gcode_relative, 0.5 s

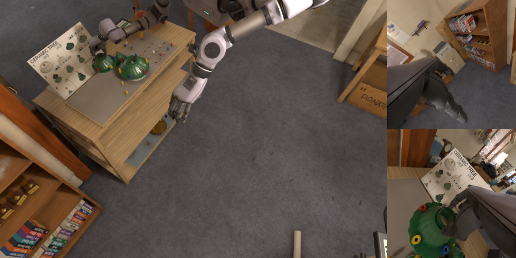R 459 -483 1074, 1 -1 -100, 68 -74 1, 27, tips 16 18 124, 23 74 125, 5 45 63, -12 43 56, -28 40 51. L 488 386 1466, 0 0 -100, -100 0 0, 96, tips 15 12 123, 26 -105 124, 5 -106 125, -16 -106 122, -40 -102 103. Base. Camera 793 799 2172, -32 -39 -86, -75 66 -2

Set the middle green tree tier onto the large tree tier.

T1 G91 G1 X-59.4 Y31.1 Z10.8 A0.0 B-0.1 C-1.0 S11.7
